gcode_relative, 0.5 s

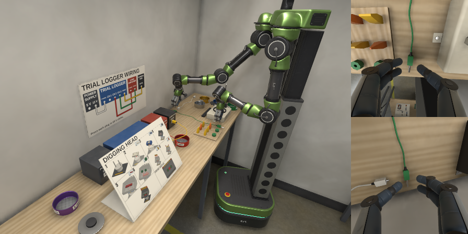R 671 -141 72, 16 13 -98, 40 90 18, 29, tips 0 -24 145, 12 22 146, -12 23 146. L 310 27 69, -1 7 -100, -42 -91 -6, 30, tips 0 24 146, 12 -23 147, -12 -23 146. Base. Camera 447 1371 766, 13 -87 -47, -99 -17 4

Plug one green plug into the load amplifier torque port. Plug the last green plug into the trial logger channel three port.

T1 G91 G1 X-0.9 Y-0.8 Z-11.3 A0.0 B0.0 C0.0 S29.2
T2 G91 G1 X-1.7 Y0.8 Z-11.0
